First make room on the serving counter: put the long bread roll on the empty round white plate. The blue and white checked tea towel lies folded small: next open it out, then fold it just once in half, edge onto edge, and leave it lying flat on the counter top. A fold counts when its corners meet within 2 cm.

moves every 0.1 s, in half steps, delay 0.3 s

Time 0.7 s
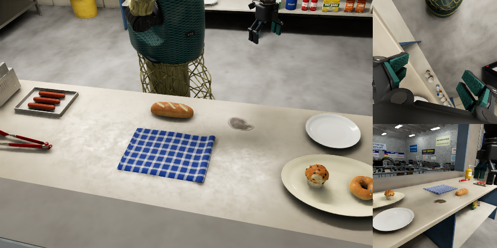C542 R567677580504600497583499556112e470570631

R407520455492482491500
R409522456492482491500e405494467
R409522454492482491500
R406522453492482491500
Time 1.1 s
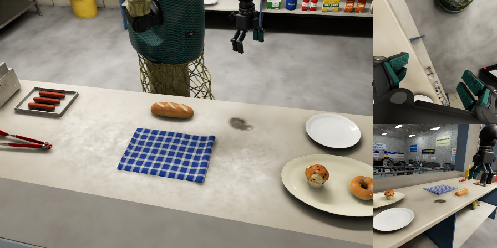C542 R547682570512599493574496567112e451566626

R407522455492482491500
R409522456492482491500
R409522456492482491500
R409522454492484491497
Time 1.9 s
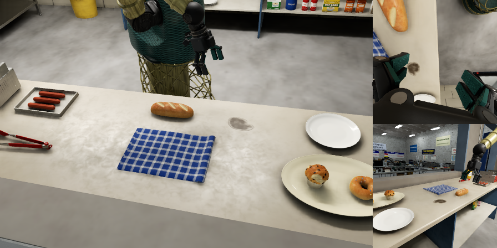C542 R509692551530595487554495584109e405573612

R409522456492484491500e381560482
R409522454492482491497e381570486
R425520463492486492500e405562491
R453512477494492496500e439542496
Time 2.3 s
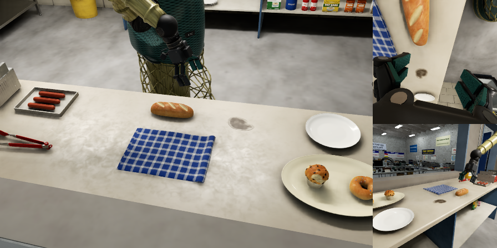C542 R486697540540591486539497592106e378585606

R473506488497494499500e462526499
R478504490497496499500e459536496
R476504489497496499500e440560487
R470506487499494498500e420594476
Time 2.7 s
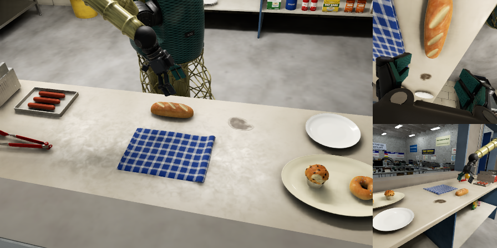C542 R476700535545589486533498594105e362596604

R470510485498494496500e410620473
R470510485497494497500e415630475
R476504489497496497500e442596486
Re476540495
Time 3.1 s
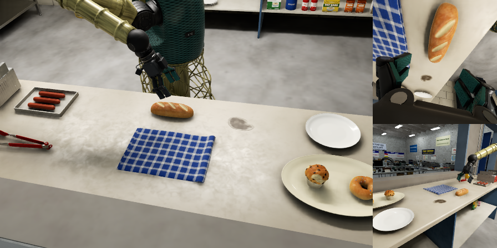C542 R469702531547587487528499596105e345616600

hold
hold
hold
hold
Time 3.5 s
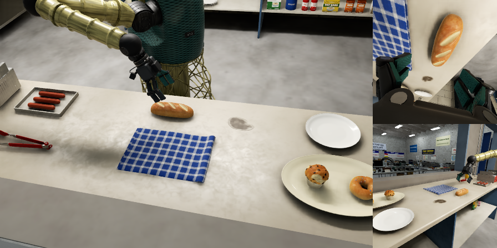C542 R466702530549586487527500596105e337628598

R501518502500498500497
R506536504499498498495
R512552508498498496500
R514560512499496494496e499528483
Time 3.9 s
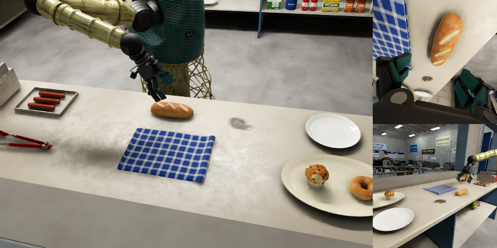C542 R467704530548587487526500596103e338629598

R515560509500496496500e504526479
R517552504498498496495e511514480
R520542502
R522536501500498500496
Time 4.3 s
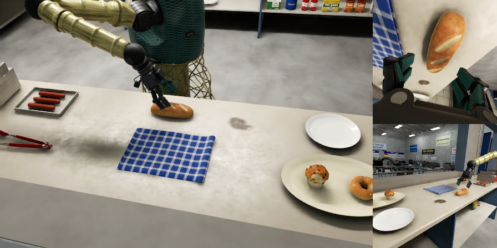C542 R469716532551585488524499597096e339633594

R521530498
R515526496500500500488
R508514499
R503504501
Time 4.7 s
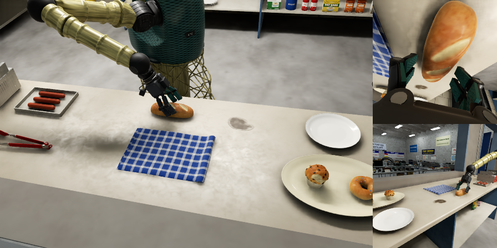C542 R474725532552585488523500597086e344632589

hold
hold
R502500499500500500489
hold
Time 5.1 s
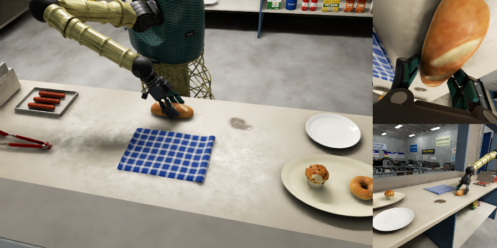C542 R475727531552584488523500597074e346631588

hold
hold
R501500502500500500490
R501500502500500500490
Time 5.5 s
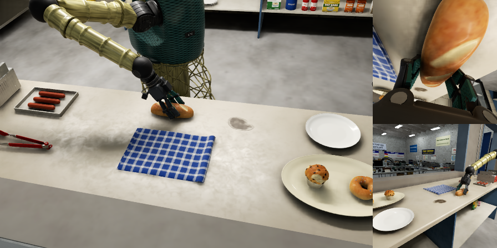C542 R475727531552584488523500597064e346631588

hold
hold
hold
hold
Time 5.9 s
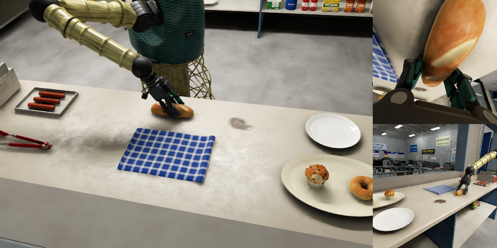C542 R475727531552584488523500597056e346631588

R500500500500500500497
hold
hold
hold
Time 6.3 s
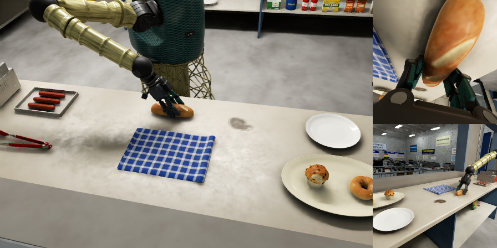C542 R475727531552584488523500597054e346631588

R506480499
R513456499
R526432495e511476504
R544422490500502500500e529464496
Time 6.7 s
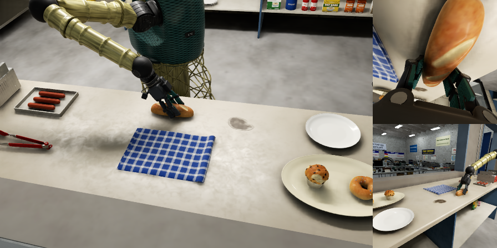C542 R475725531552584488523500597054e346631588

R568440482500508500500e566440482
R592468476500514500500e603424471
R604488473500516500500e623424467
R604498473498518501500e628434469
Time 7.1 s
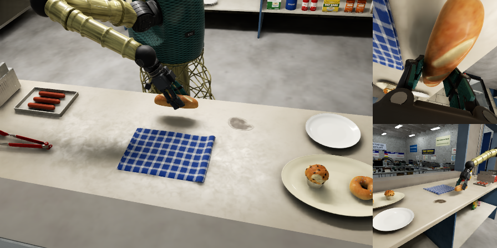C542 R487710528552585486527500596054e354622587

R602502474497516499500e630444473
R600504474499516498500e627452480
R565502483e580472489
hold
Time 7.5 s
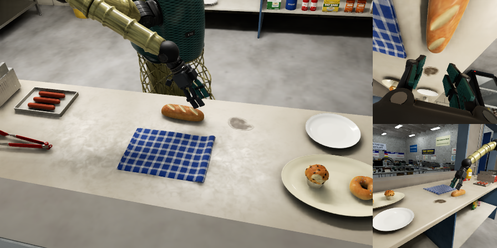C542 R507710523549585480537500593052e381607580

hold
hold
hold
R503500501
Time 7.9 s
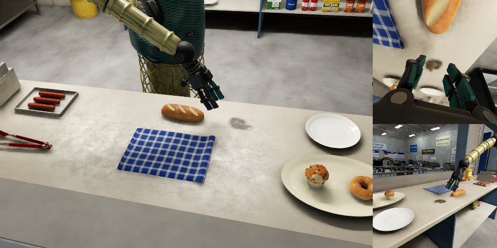C542 R515710520549585478542500591052e392604579

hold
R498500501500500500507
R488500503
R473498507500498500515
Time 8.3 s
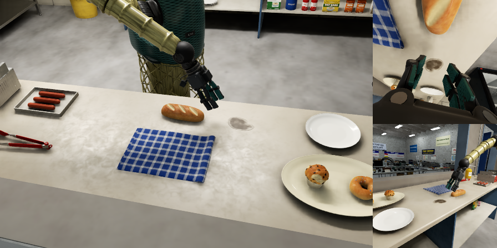C542 R515710520549584478541500591052e392604579

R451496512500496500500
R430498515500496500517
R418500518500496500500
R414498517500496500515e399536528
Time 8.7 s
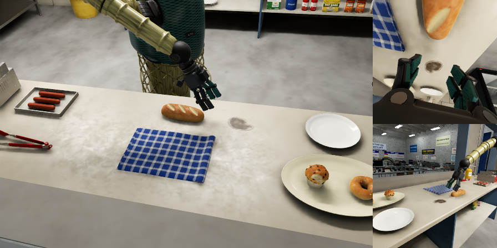C542 R509710522549584479540500592073e385605580

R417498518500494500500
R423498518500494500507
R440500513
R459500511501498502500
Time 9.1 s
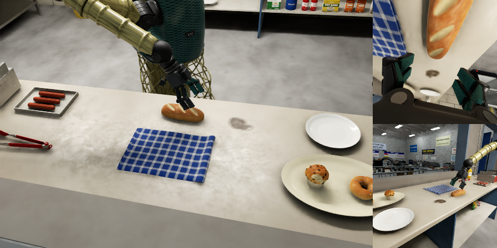C542 R488710526551584480536500593101e363612587

R478498505
hold
R500500500
hold
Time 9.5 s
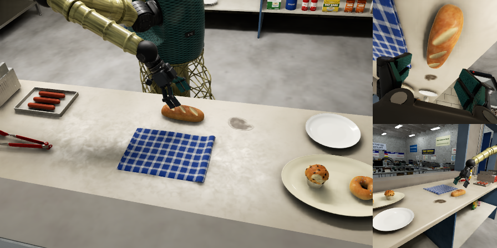C542 R480709528551584481535500594104e352618591

hold
hold
hold
R503498501
hold
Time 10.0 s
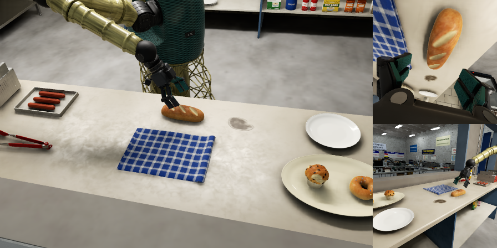C542 R480710528551584481535500594104e352618592

hold
R501516502500498500497
R503534501500496500493e504514485
R506548499500496500500e510516478
R510552498500496500493e518514475
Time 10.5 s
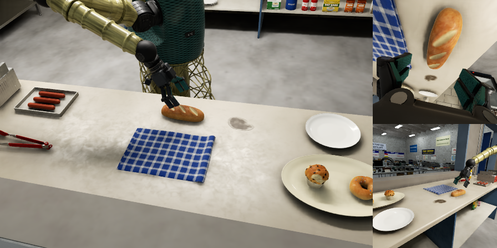C542 R480711528551584481534500594104e353618591

R516548497e526506476
R520540496500500500496e531500476
R519532494e530498478
R515524496e525498483
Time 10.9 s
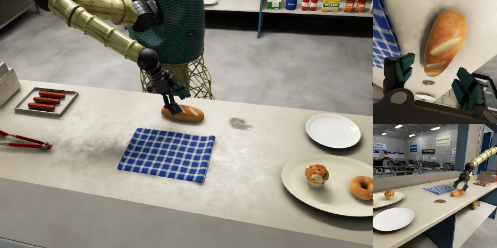C542 R482720527551584483532500595090e357621586

R510514498
hold
hold
R499498503498500501488
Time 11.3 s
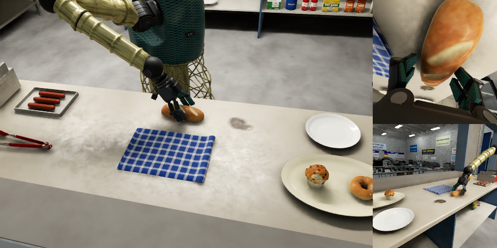C542 R486727526551584483532500595086e362620582

R500500500
hold
hold
R501500502500500500485
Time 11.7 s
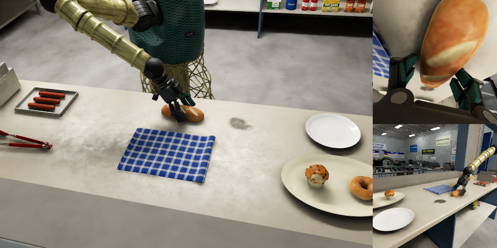C542 R486727526551584482532501595075e363619582

R501500502
hold
R500502500
R500502500500500500490
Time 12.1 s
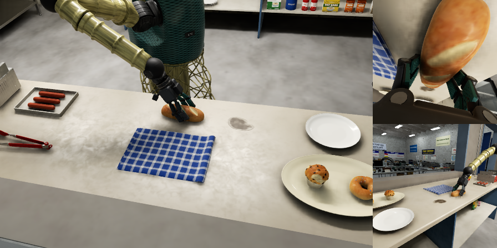C542 R486727526551584482532500595064e363619582

hold
hold
hold
hold
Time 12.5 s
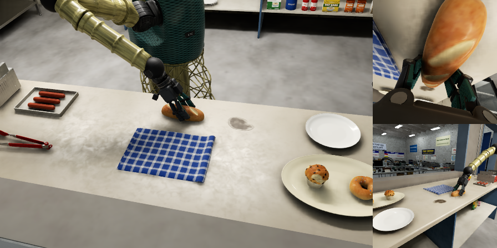C542 R486727526551584482532500595056e363619582

hold
R506486498
R512464497
R520446496
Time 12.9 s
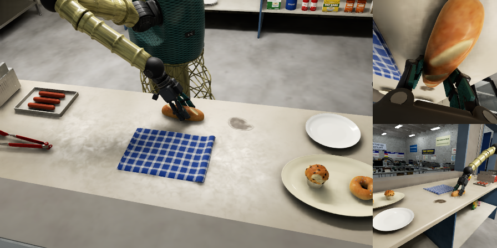C542 R486727526551584482532500595053e362619582

R531440495e508488503
R550450489500502500500
R569466483500506500500
R591482478500508500500
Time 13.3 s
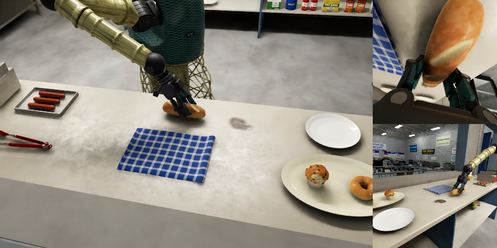C542 R489719525551584482532500595053e363617583

R603492475501510502500
R606498474501510502500
R608500473500510500500e619480473
R606500474499510498500e616488476
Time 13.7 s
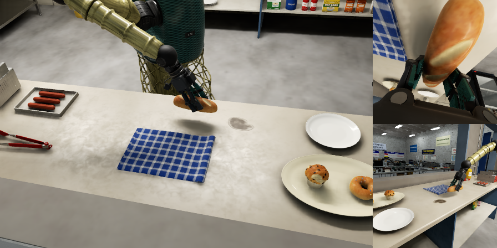C542 R505712521549585481537500593053e384608578

R606498474499510498500
R608498473500510500500
R608498473500510500500
R606500472498510501500
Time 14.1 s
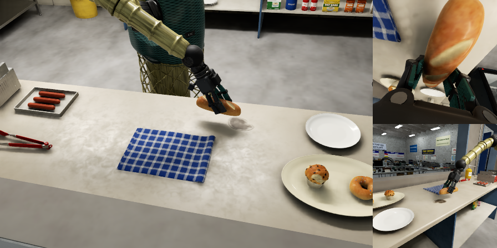C542 R529713515547585478544499590053e410604573

R606498472498510501500
R606498474500510500500e603522493
R606498472500510500500e599528492
R605498470497510499500e601530498
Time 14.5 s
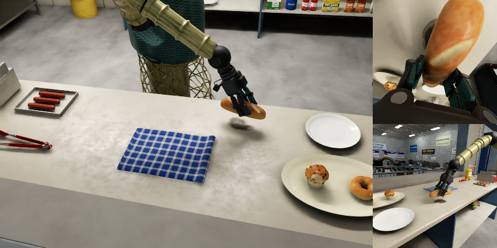C542 R553713509545586475550500587053e436606571

R606498472497510499500
R606498474500510500500
R606498472500510500500
R607500471498510501500
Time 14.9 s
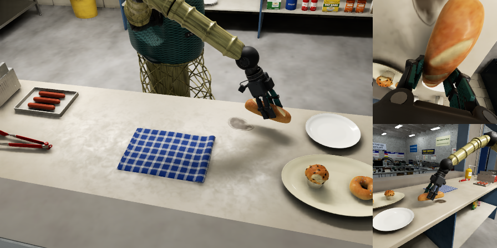C542 R576713503542586472556500583053e458613570

R606500472498510501500
R606498472497510499500
R603500471497510499500
R591512474497508499500
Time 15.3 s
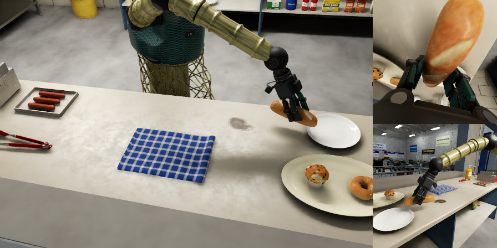C542 R600713498539587470562500578053e482626572

R577524478497506499500
R559532481
R544536486
R524534490
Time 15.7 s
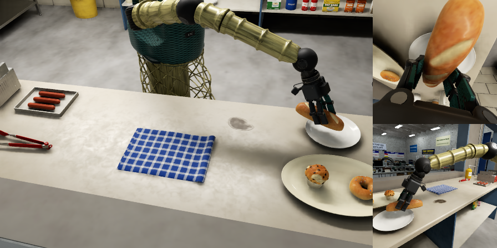C542 R621715492537587467567500574053e503645576

R508528494
R501514497
R499502498
hold
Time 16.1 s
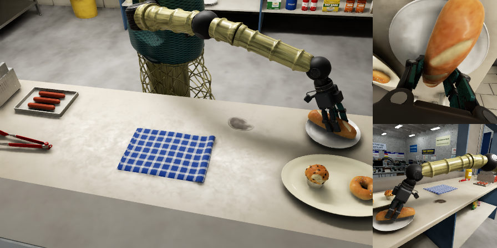C542 R630723490537587467567500574053e511658579

hold
R499502498500500500525
hold
hold
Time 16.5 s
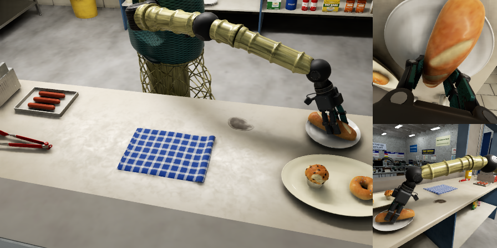C542 R630724490537586466567500574053e511658579

hold
R497486503
R494468507
R482444510e473448492
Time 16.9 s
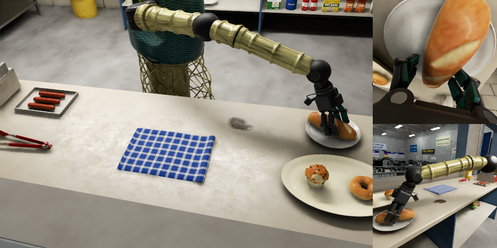C542 R630724490537586466567500574078e511659579

R470426515e457424490
R448426516505504502496e441412490
R420448512511514504500
R401474508514520507495
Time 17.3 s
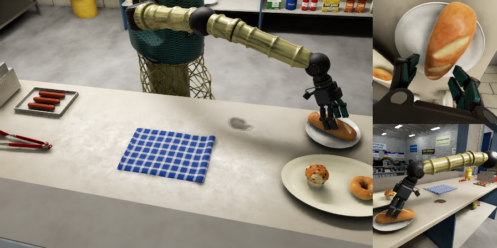C542 R625711492537586466568500573078e505647577

R393490505514520507500
R393496505514520507496
R393496505517520508500
R391496505517518508497e430456489
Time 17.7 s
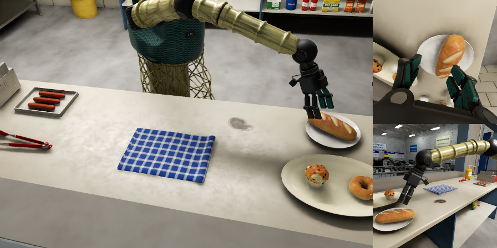C542 R606706493530590468576497565070e490628575

R390498504514518507500e431458491
R390498504514520507496e432462494
R393496505515520509500e435466495
R392498503515520509496e436470497
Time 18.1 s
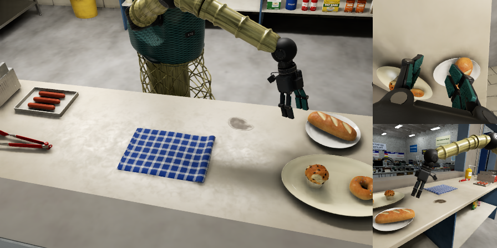C542 R583705494522594474585495553063e474617574

R392498503514520507500e436472499
R393498505514520507497e436474499
R392496503515520509500e436476499
R392496503515520509496e437480501
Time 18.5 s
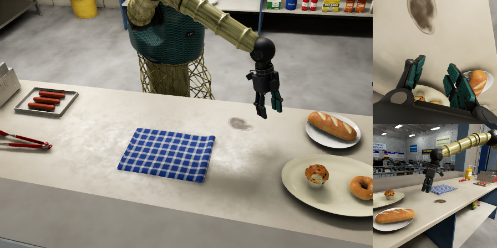C542 R559704495514597481592495539054e459609574

R393500505515520509500
R393500505514520507496
R391502505514520507500
R390506504514520507500e436492499
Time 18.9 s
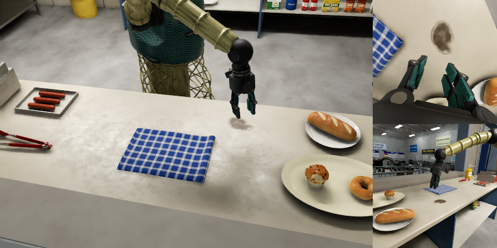C542 R533704496506599490597497522044e445604574

R392508503512518508497e435494500
R394512502509518505500
R393516505505516502500
R396518506503516501500
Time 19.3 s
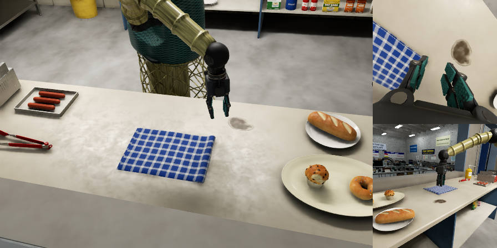C542 R512704497501600498600499510040e430601575

R396520506501516502500e432492514
R398522505501516502500e431496512
R398524505501514502500e434498513
R398526505501514502500e436498514
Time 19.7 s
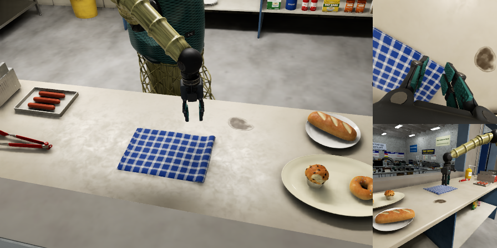C542 R489708498501600500600499497040e415598578

R398528507501514502500e439500515
R402526505500514500500e442502516
R406524504500514500500e444504517
R419520504501512502500e454504513
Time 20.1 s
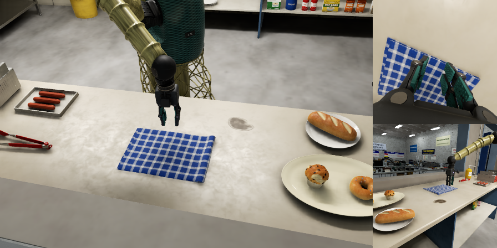C542 R463715499501600500599499485040e400598581

R442514503499510503500e469502509
R468508503
R488502503
R498498501
